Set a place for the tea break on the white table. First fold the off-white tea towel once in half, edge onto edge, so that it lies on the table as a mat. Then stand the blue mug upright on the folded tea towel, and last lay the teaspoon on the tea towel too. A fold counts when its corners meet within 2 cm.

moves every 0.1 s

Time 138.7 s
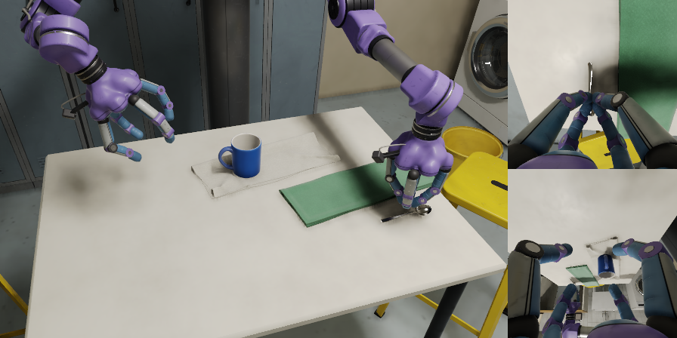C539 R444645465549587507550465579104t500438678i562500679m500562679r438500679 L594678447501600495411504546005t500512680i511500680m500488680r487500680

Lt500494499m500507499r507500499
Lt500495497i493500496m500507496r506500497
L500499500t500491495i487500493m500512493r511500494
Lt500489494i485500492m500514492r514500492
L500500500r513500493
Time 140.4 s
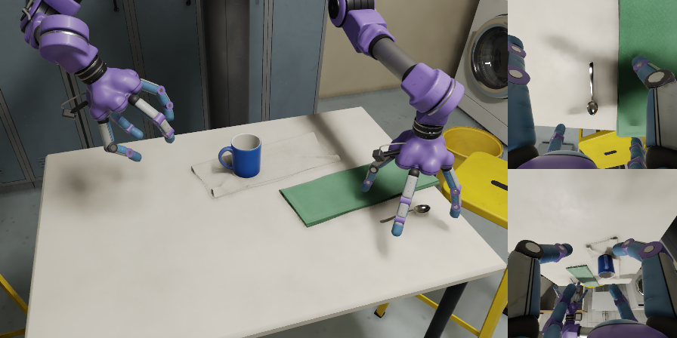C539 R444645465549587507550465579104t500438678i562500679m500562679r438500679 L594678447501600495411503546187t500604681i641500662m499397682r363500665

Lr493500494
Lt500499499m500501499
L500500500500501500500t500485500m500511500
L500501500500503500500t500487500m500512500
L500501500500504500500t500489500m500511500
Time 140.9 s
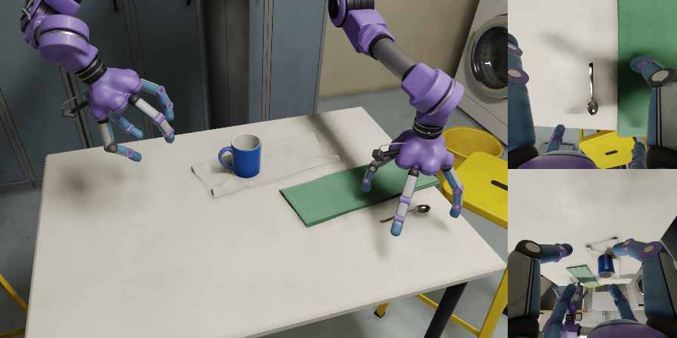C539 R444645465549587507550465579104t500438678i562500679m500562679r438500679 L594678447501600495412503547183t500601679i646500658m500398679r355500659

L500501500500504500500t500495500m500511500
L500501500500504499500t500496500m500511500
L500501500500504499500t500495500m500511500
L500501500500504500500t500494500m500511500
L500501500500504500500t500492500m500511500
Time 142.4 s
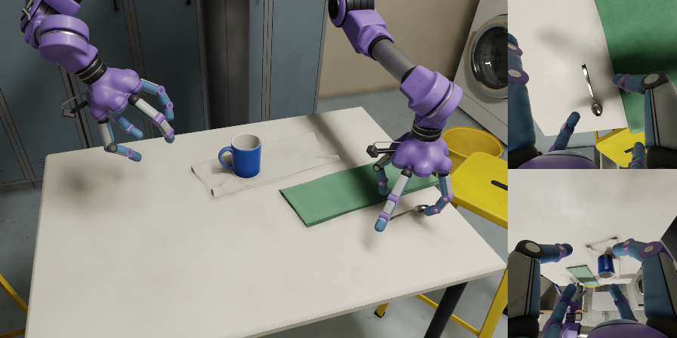C539 R444645465549587507550465579104t500438678i562500679m500562679r438500679 L595680447502600495426505567089t500561679i646500658m500452679r355500659

L500501499500504499500t500488500m500511489
L500501499500504499500t500488500m500512487
L500501500500504500500t500489495m500511492
L500501501500504500500t500488489m500511495
L500501500500504500500t500489487m500507499
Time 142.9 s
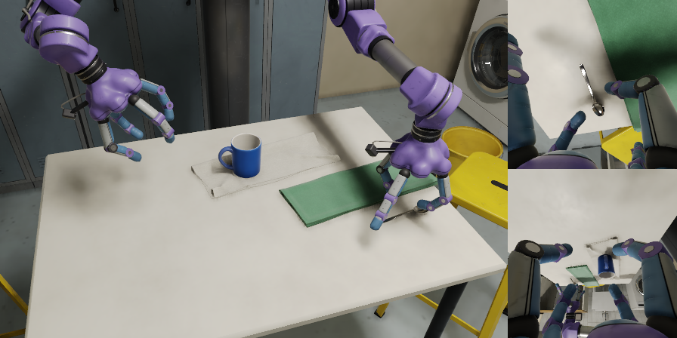C539 R444645465549587507550465579104t500438678i562500679m500562679r438500679 L595680447502600495431505572052t500542674i646500658m500470663r355500659

L500501499500505500500t500489489m500506499
L501501500500505499500t500490494m500503500
L501502501500504499500t500492498
L500502500500504500500t500495499
L500501499500504500500t500496500
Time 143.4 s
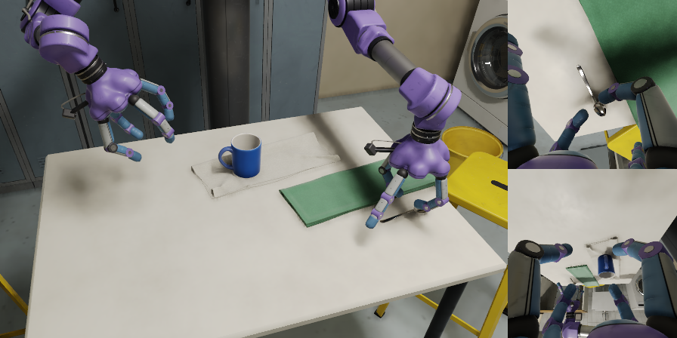C539 R444645465549587507550465579104t500438678i562500679m500562679r438500679 L595681446502600495437506578032t500527663i646500658m500476663r355500659

L500500500500504500500t500507501m500502499
L499501500500504500500t500499497i497500502m500508495r501500501
L500501500500504499500t500498499i500501500m500501499r499500499
L500501500500504499500t500491497i499500501m500505497r501500500
L500501500500505500500t500490496i494500505m500509494r504500503
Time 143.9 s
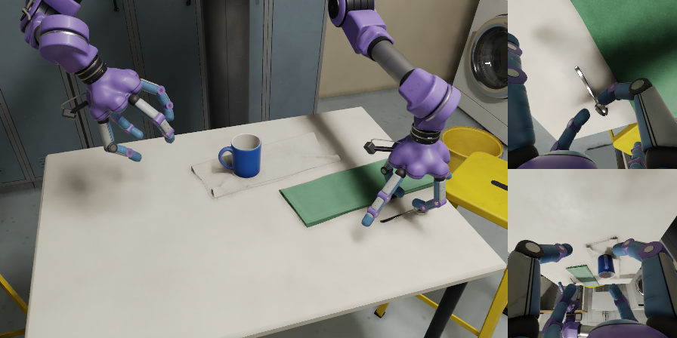C539 R444645465549587507550465579104t500438678i562500679m500562679r438500679 L595681446503600494443506582025t500525661i645500658m500480660r356500660

L500502500499505500500t500489493m500515490r507500506
L501501500499504500500t500503503i502500498m500494504r497500497
L500501501500504500500t500506505r490500491
L500500499500504499500r490500491
L500501500500504499500r491500492
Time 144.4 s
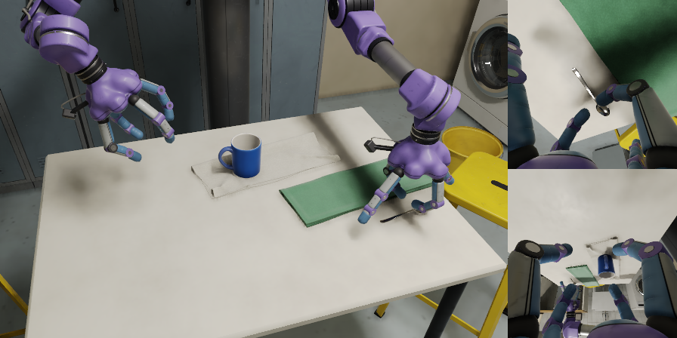C539 R444645465549587507550465579104t500438678i562500679m500562679r438500679 L595682446502600494450507587025t500523662i645500659m500478662r359500662

L500501500500504500500r495500496
L500502500500504500500r495500496
L500501500500504500500r497500497
L500501500500504500500r499500499
L501501500500504500500
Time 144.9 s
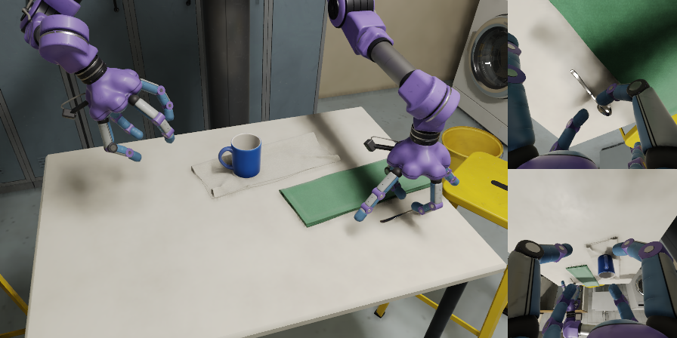C539 R444645465549587507550465579104t500438678i562500679m500562679r438500679 L595682446502600493457507590027t500523663i645500658m500477663r356500659

L500501500500504499500r498500498
L500501500500504499500
L499501500500503500500
L500501500500503500500
L500501500500503500500
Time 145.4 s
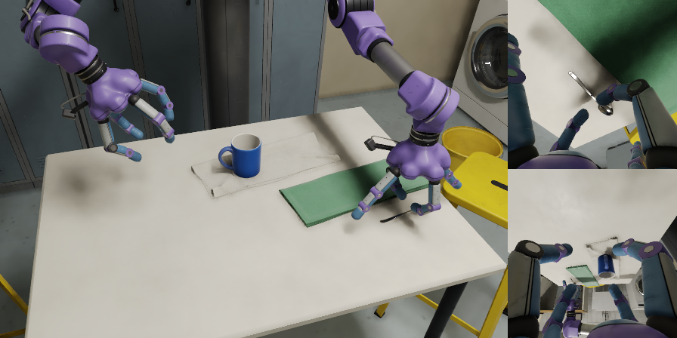C539 R444645465549587507550465579104t500438678i562500679m500562679r438500679 L595683446502600493463507593027t500523663i645500658m500477663r356500660

L500501500500504500500
L500501500500504500500
hold
hold
L501508500t500498500m500502500
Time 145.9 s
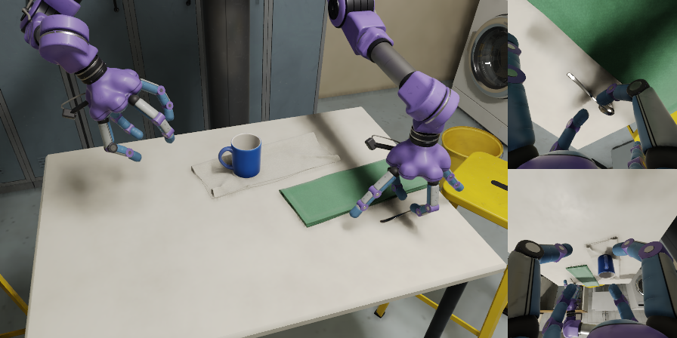C539 R444645465549587507550465579104t500438678i562500679m500562679r438500679 L595683446502600493468507594027t500523663i645500658m500477663r356500660

L502515500t500498499i499500500m500503498r498500498
L502517500t500492495i495500504m500512492r501500501
L501514499t500498499i500500501m500504498r498500498
L500511499t500493496i497500503m500510494r501500500
L501509500t500501501i502500499m500499502r497500497
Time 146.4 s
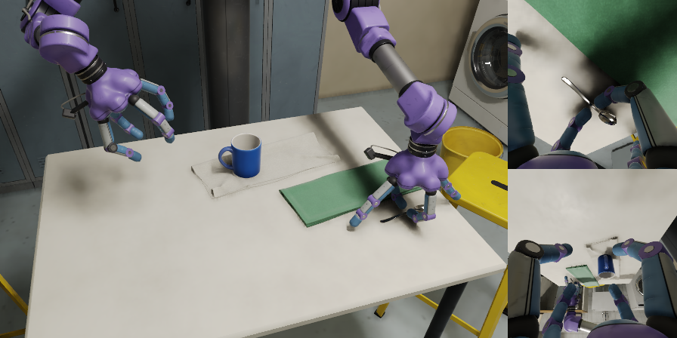C539 R444645465549587507550465579104t500438678i562500679m500562679r438500679 L595691446502600493468507594013t500518660i643500660m500485658r358500661

Lt500496498i495500504m500506497r500501500
Lt500504504i503500497m500493506r494500494
L500500500r495500496
hold
Lr497500497
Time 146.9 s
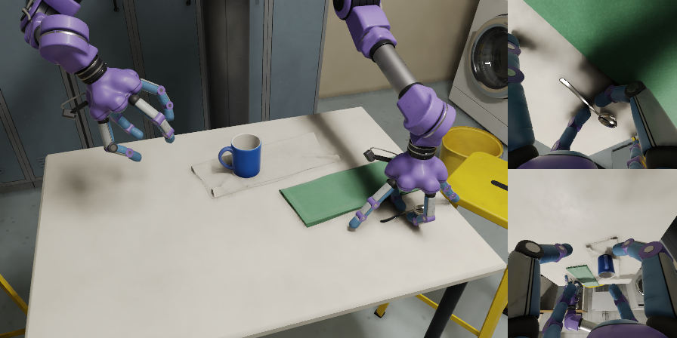C539 R444645465549587507550465579104t500438678i562500679m500562679r438500679 L595692446502600493468507594017t500519662i645500658m500482662r359500662

Lt500496500m500504500r496500496
Lm500505500
Lt500495500m500505500
Lt500495500m500505500
Lt500495500m500505500
